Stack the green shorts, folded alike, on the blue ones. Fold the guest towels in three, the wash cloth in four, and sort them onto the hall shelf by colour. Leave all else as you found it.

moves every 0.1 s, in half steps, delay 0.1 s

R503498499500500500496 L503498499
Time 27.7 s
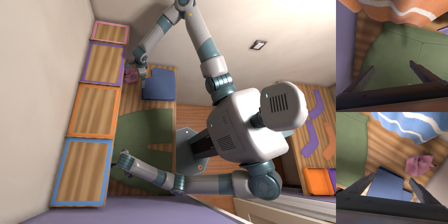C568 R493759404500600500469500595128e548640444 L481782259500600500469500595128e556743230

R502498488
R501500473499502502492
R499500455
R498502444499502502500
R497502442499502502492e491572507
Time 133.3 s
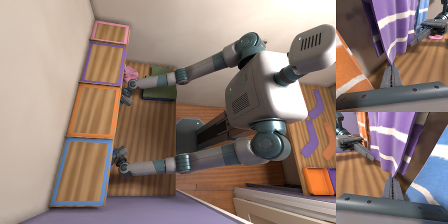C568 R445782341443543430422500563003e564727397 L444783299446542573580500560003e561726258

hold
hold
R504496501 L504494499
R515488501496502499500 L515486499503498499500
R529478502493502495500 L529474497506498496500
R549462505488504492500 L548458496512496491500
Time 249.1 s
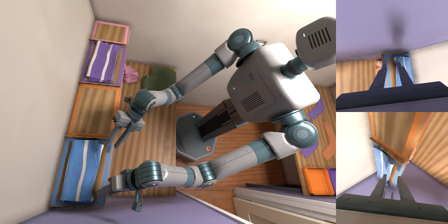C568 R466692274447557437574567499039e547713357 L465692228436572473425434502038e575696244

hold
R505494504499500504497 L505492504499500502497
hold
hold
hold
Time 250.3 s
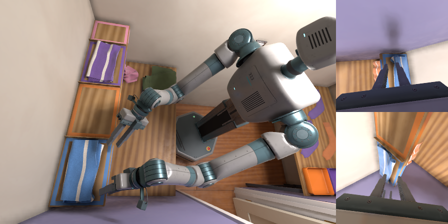C568 R468689276444554437570571498040e548715358 L465689229433569473428431502027e576696244

L446500502503502480500
L445500506503502480493
L447500507502502482500
L447500507502502482500
L451508506502502484500
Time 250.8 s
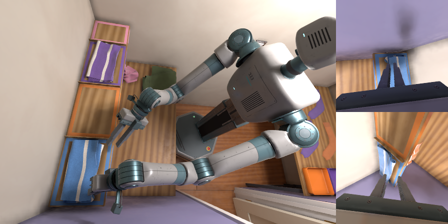C568 R468689276444554437570571498040e548715358 L452690230444579475418443501011e564678249

L455514507502502484500
L460520505500502487500
L469516504501500490503
L486512504500500494500
L499502504501500498496
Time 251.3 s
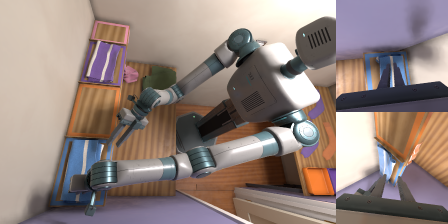C568 R468689276444554437570571498040e548715358 L441694230454586476412453501013e555653258

L508500503
hold
hold
hold
hold
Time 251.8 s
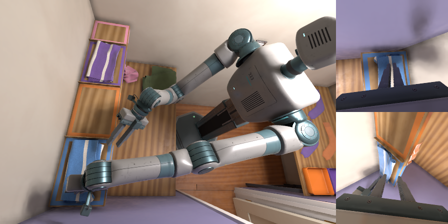C568 R468689276444554437570571498040e548715358 L439695230455586476411454501008e554646260

hold
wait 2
L510504501499500502500
L510508501499500504500
L510512501500500506500
L510510501500500506500
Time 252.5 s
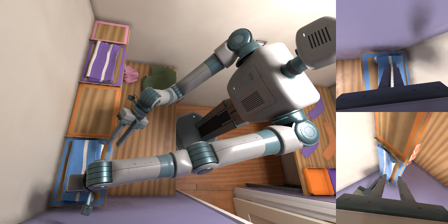C568 R468689276444554437570571498040e548715358 L439696231455586476411454501008e554649259

L509510499500500506500
L508510501500502506500
L509510503500502506500
L507510505500500506500
L508510503500500506500
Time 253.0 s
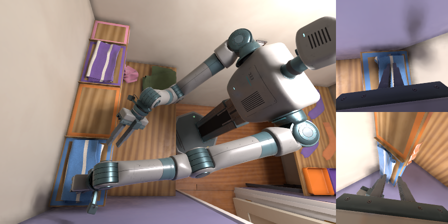C568 R468689276444554437570571498040e548715358 L440698231450584477414449502008e557661256

L506510502500500506500
L506510502499500508500
L505510504500500506500
L505510504500500506500
L506510502500500506500
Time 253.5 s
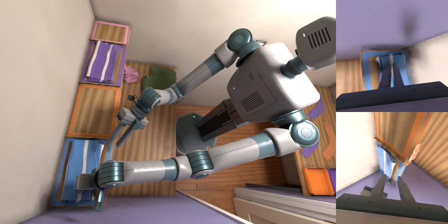C568 R468689276444554437570571498040e548715358 L441701231446581476417445502008e559669255

hold
L504498501501500498500
hold
hold
hold
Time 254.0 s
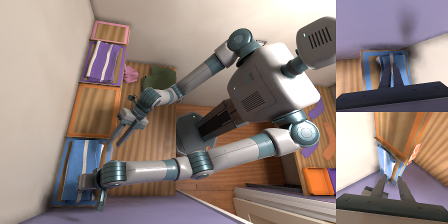C568 R468689276444554437570571498040e548715358 L441701231444580476418443502008e560671254

hold
hold
L503490503
L505480504500500500504
L509466503501502503500
L516460502501502504508
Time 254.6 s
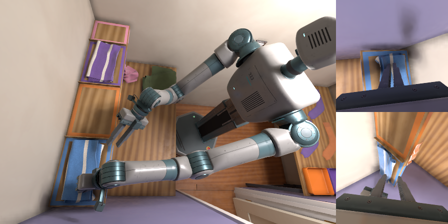C568 R468689276444554437570571498040e548715358 L441701231445580476417444502008e560671255

L524464498500500506500
L529474495500500506509
L536484496500498506500
L539486497500498506508
L546490495500498506500
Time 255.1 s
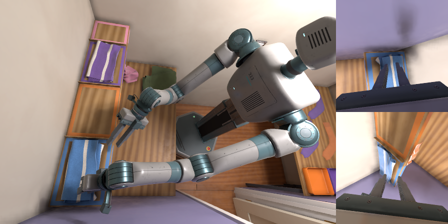C568 R468689276444554437570571498040e548715358 L445693230441577477420440502028e563676251

L551492495498500506504
L546494495498500506500
L537496496
L524498498
hold
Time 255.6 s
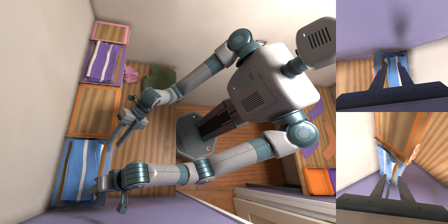C568 R468689276444554437570571498040e548715358 L455692229438574475423436502040e569688248

hold
hold
hold
hold
hold
hold
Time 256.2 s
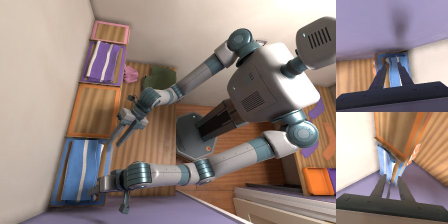C568 R468689276444554437570571498040e548715358 L456692229438575475423436502040e569688248

L503496503
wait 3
R512500513502492501504 L511492504505498504500
R522504527506484502500 L521488507511498506505
R535510546508474503500 L533484514516496508500
R545514558509466503503 L540480518522494510500
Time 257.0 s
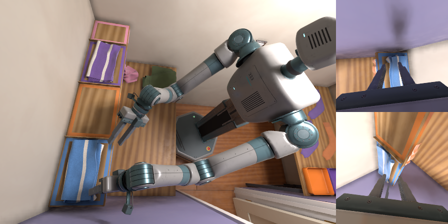C568 R470690278448555435570572504044e548716360 L458691230436574478424435499045e570690248

R549520566511462504500 L543480522526494511500e519530500
R549524564513458505503 L543482524526494511500e518530502
R548526562513458505500 L541486523526494511500
R546526556514458503500 L539490522526494511500
R543528553512458502500 L534492523525494513500
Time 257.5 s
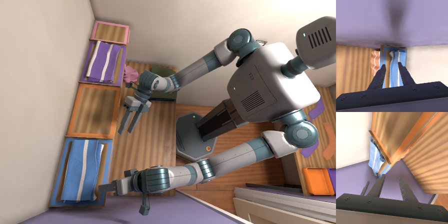C568 R481695292466559427562573530050e545719377 L467688235431571489431430482045e575697248

R536530547512458502505 L532494524525494513504
R528534540511458504500 L529494525526494511500
R520536533511460506500 L526498524525496509497
R511540523505470517500 L522502527518508504500
R505544517496478528503 L519512530509518499500
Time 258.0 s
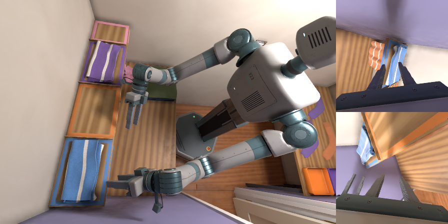C568 R487703302487565425545571554055e542719390 L474687240425566500438429466046e579705253

R502548513488484534500 L520522533503526497500
R499552515485486537500 L522534533500530494500
R500560513485486537500 L523546538500530494500
R498568512485486537504 L520556539501530492500
R499570510485486537500 L518564538503530492500
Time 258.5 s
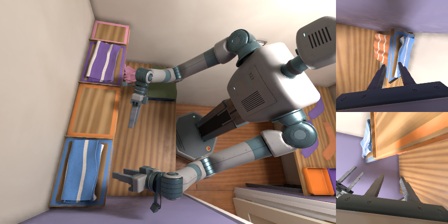C568 R487715305482554418517584551062e553728401 L478694248429568516430432478046e582709253

R499572510484486539500 L516570538503530492500
R499572510486486540500 L518574538502530494500
R499572510487486538503 L518578538500530494500
R497570508485488537500 L518582538500530494500
R497568508485488537500 L516582538500530494500
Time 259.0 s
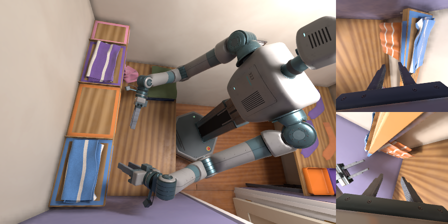C568 R486732307478538410486590541065e568736409 L481711257439572533423437495046e587714253

R500564506485486537500 L517582536502530494500
R501556504487486538503 L517578531502530494500
R501546504486486540500 L517574529503530492500
R501536503486486540500 L518570528501530492500
R499524502484486539500 L517564523500528494500
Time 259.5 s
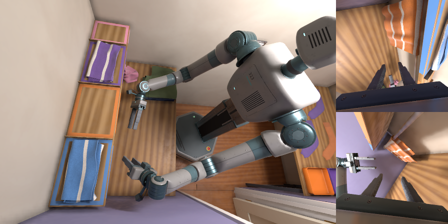C568 R485746308480520404456585527068e575739410 L484730264452574547421441513046e590717253

R497514501487488538503 L515556518501528496500
R492506499493498538500 L511546512500520511500
R487500495502508537500 L506540508497512527500
R481498493506516538500 L506536508497506537500
R474494489508518539503 L504530508498504542500
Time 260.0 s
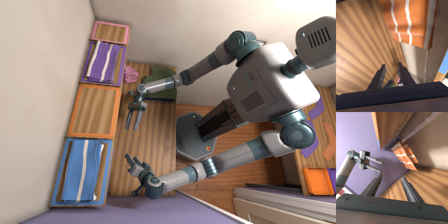C568 R483749308479509403432570521071e577740405 L486742268455571554428435526046e593720253

R466496484508518537500 L502528507497504544500
R455496478508518537500 L500530506497502544500
R449498471508518537500 L499528508498502542500
R446496468508520537503 L502526507500502542500
R442496467506520536500 L502522507499504544500
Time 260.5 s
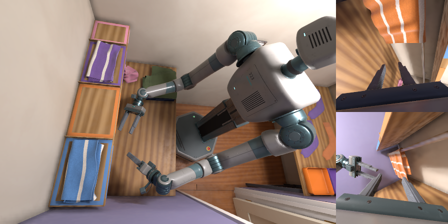C568 R473748303464505407418546535077e578741397 L486749270436554554454416529046e607731258

R438494465506520538500 L504522506497504544500
R434492464506520538500 L503520503497504544500
R434492460508520537500 L504518501498502542500
R430492458508520537500 L504516501498502542500
R431492456509518535503 L503514503498502542500
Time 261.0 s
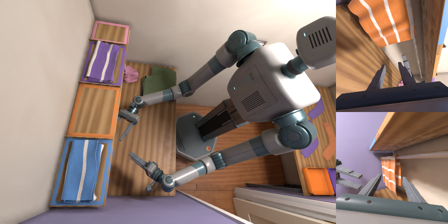C568 R460748296451498413415521547077e573738381 L486753271424533556482407532046e617737263

R441492462506516530500 L503512503498502535500
R456492469505512523500 L504508501499502527500
R476494483504508514500 L502502501498502516500
hold
hold
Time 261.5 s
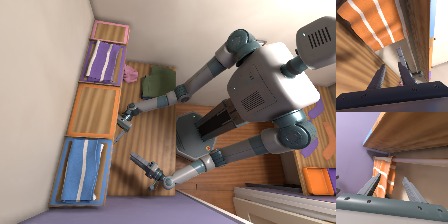C568 R447747288444490418418501557080e565731367 L486756271419514557506406533046e619739267

hold
hold
L502498501
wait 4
R503494503
hold
hold
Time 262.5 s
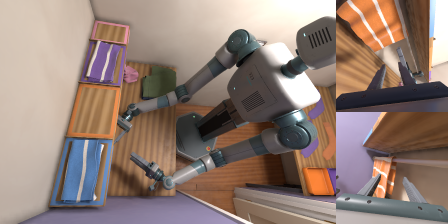C568 R447746288443490419418500557080e565731367 L486756271419514557507406533046e619739267

hold
R496498492
R491498484
R485496471
R484498462
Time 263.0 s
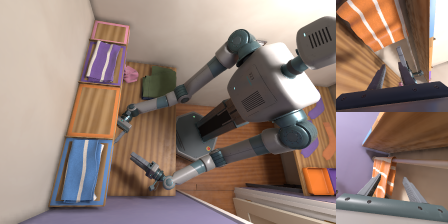C568 R446746286443490419418500557080e563730366 L486756271419514557507406533046e619739267

R479496457
R478498454
R478496454
R480496455
R484494462
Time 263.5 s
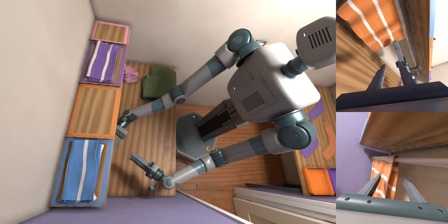C568 R441746277443489419418500557080e554720359 L486756271419514557507406533046e619739267

R489494471
R495494483
hold
hold
hold
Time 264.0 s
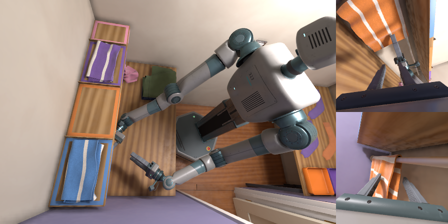C568 R438746270443489419418500557080e544710355 L486756271419514557507406533046e619739267

hold
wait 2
R507494505
R509492505
hold
hold
